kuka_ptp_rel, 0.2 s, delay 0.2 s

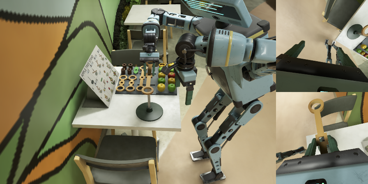R joints 121 44 -97 116 -84 44 -2, 481 -46 1023, 19 64 -75, 95 -30 -1, 37. L joints 4 132 33 102 129 -88 31, 435 350 1176, 0 0 -100, 0 -100 0, 110. Torso joints 432. Base. Camera 726 1023 1749, -12 -78 -61, -98 20 -5

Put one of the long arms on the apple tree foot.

R: PTP_REL {A1 -0.98, A2 -0.01, A3 -0.54, A4 -0.09, A5 -1.10, A6 -0.78, A7 -0.04}
R: GRIP(27.2)
L: PTP_REL {A1 -0.07, A2 0.01, A3 -0.01, A4 -0.09, A5 -0.01, A6 0.01, A7 -0.07}
